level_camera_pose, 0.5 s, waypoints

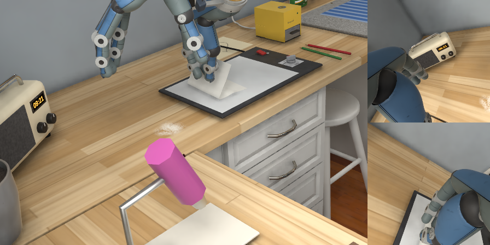R -3 516 1230, 0 100 0, -56 0 83, 12, tips 26 56 198, 37 94 200, 7 94 200, -22 95 194. L -97 357 951, 0 100 0, 100 0 -8, 154, tips 27 17 196, 37 -167 198, 7 -168 200, -22 -169 194. Camera 1368, -5 47 88, 99 11 0
R499629557500600500444500583012t500500500i500500500m500500500r500500500 L476589488500600500600500492154t500500500i500500500m500500500r500500500

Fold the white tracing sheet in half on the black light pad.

R503634560500600500444500583013t500499500
